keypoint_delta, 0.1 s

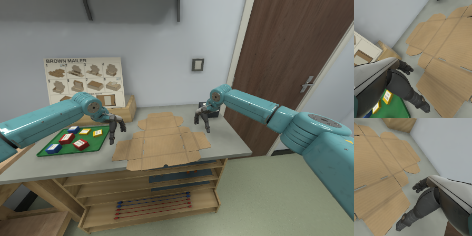R 136 399 511, 7 98 -16, -42 17 89, 95, tips 15 -9 124, 21 102 125, 4 102 125. L -292 399 437, -2 99 -17, -9 -17 -98, 95, tips 15 8 124, 21 -102 125, 4 -102 125. Base. Head -7 34. Camera 1351, 0 56 83, 100 0 0

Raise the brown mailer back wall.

R499500499498501505502498497t500500500i500501500m500500500 L500500500t500499500i500501500m500500500 B500500500
